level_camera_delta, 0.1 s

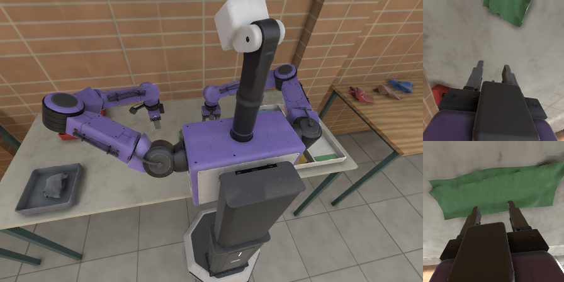R 18 775 787, 0 100 0, 98 0 21, 62. L -254 702 716, -3 99 14, 28 14 -95, 44. Base. Camera 1667, 2 76 65, 100 -3 0

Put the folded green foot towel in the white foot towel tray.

R501524501500501500500 L500500500 B500500500
